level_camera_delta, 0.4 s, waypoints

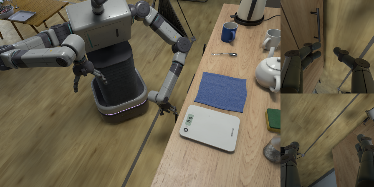R -329 694 687, 0 100 1, 94 0 34, 126, tips 0 -75 146, 12 74 147, -12 74 147. L 88 1233 876, 47 88 7, -82 41 39, 27, tips 0 23 146, 12 -21 146, -12 -21 146. Camera 1576, -9 75 66, 99 12 0

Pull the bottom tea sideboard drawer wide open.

R499507503499500500500t500500500i500500500m500500500 L502507496499500499501t500500500i500500500m500500500
